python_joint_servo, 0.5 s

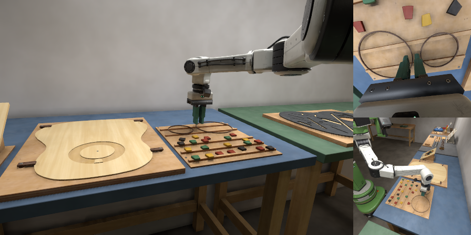R joints 47 83 -96 78 84 -83 36, 939 -162 36, 0 0 -100, 8 100 0, 16. Torso joints 428. Base. Camera 167 315 295, 87 -42 -27, -43 -90 4
arm.servo_j([0.823, 1.446, -1.668, 1.357, 1.470, -1.451, 0.625])
arm.gripper.move(0.016)
torso.move(0.428)
base.move(0.000, 0.000, 0.000)

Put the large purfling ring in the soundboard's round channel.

arm.servo_j([0.814, 1.409, -1.683, 1.332, 1.440, -1.426, 0.615])
